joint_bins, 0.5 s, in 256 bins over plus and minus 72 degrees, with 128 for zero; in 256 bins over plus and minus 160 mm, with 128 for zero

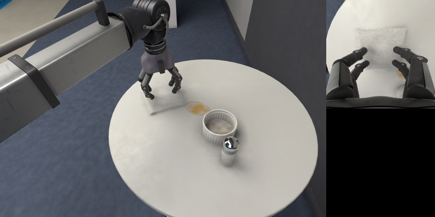R joints -51 179 168 0 -90 34, 569 644 36, 0 0 -100, 96 29 0, 59, tips 18 -38 146, 18 37 147, -18 37 147, -18 -37 147. Torso joints 702. Camera 629 147 492, -9 67 -74, 99 2 -10

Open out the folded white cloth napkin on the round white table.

128 128 128 128 128 128 119 128 128 128 128 128 128 128 128 128 128 128 128 119
